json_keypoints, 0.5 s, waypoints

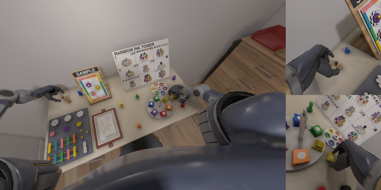R 381 -327 25, 3 1 -100, 91 41 3, 15, tips 15 25 124, 15 67 125, 6 43 70, -10 40 63, -21 39 56. L 554 442 91, -1 -21 -98, -97 22 -4, 30, tips 15 -15 124, 15 -78 126, 6 -43 74, -10 -40 66, -21 -39 60. Base. Head -15 60. Camera 97 -17 662, 48 -13 -87, -26 -96 0
{"right": {"points": [377.5, -328.8, 144.7, 364.7, -334.7, 24.2, 397.0, -320.2, 25.3], "thumb": [14.7, 24.8, 124.1], "index": [14.7, 67.2, 125.1], "middle": [6.4, 43.4, 69.9], "ring": [-10.1, 40.0, 62.5], "little": [-20.9, 39.4, 56.5]}, "left": {"points": [555.2, 467.0, 208.1, 529.3, 447.3, 89.9, 578.1, 436.1, 91.7], "thumb": [14.8, -15.3, 124.4], "index": [15.1, -77.7, 125.5], "middle": [6.4, -43.2, 73.9], "ring": [-10.0, -40.5, 65.8], "little": [-21.1, -38.8, 60.0]}, "base": [0.0, 0.0, 0.000], "head": [-0.268, 1.047]}

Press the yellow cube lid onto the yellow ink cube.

{"right": {"points": [367.5, -274.0, 183.3, 361.6, -277.8, 63.0, 379.3, -267.0, 63.6], "thumb": [15.9, 41.4, 119.8], "index": [17.5, 50.7, 120.2], "middle": [6.5, 43.4, 64.9], "ring": [-10.0, 40.5, 58.3], "little": [-21.0, 40.1, 52.6]}, "left": {"points": [555.0, 467.2, 208.3, 529.2, 447.3, 90.1, 577.8, 436.1, 91.9], "thumb": [14.9, -14.8, 124.5], "index": [15.1, -77.1, 125.6], "middle": [6.4, -43.6, 73.4], "ring": [-10.1, -40.5, 64.9], "little": [-20.8, -38.7, 60.1]}, "base": [-0.1, -0.1, 0.000], "head": [-0.267, 1.046]}
